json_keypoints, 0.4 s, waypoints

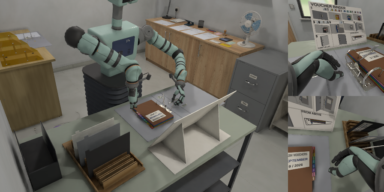R 456 -224 949, -27 46 -84, 45 -71 -54, 14, tips 13 26 104, 18 52 106, 3 53 105. L 490 80 836, -11 -70 -71, -99 16 0, 13, tips 13 -26 105, 18 -52 105, 4 -53 105. Base. Camera 1146 -901 1601, -58 62 -53, 72 70 3
{"right": {"points": [488.0, -279.4, 1050.8, 447.9, -211.8, 958.5, 463.2, -235.9, 940.4], "thumb": [12.7, 26.1, 104.3], "index": [18.0, 52.1, 105.6], "middle": [3.3, 52.9, 105.4]}, "left": {"points": [503.4, 163.9, 920.4, 473.6, 82.7, 835.6, 506.6, 77.4, 835.7], "thumb": [12.8, -26.3, 104.8], "index": [17.7, -52.2, 105.5], "middle": [3.5, -52.6, 105.0]}, "base": [0.0, 0.0, 0.000]}

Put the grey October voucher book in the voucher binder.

{"right": {"points": [507.2, -366.7, 1131.1, 466.3, -333.6, 1021.9, 492.0, -353.8, 1011.6], "thumb": [12.3, 25.8, 104.3]}, "left": {"points": [503.3, 163.1, 920.8, 473.3, 82.0, 835.9, 506.8, 76.7, 836.0], "thumb": [12.4, -25.9, 105.2], "index": [17.7, -52.4, 105.5], "middle": [3.6, -52.7, 105.4]}}
